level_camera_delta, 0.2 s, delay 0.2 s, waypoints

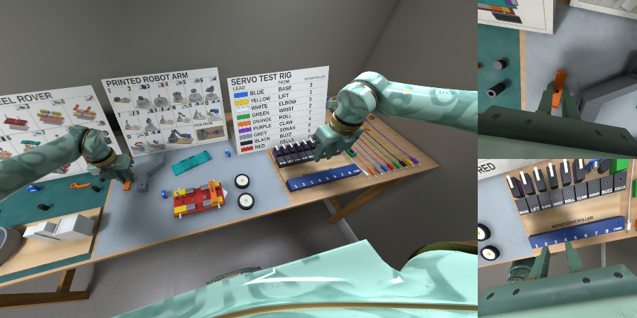R 268 394 322, 0 100 0, 97 0 26, 31. L -421 522 310, 0 100 0, 98 0 18, 17. Base. Camera 535, 0 78 62, 100 0 0

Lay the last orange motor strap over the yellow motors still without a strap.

R500500500500499500500 L500500500500499500492 B500500500
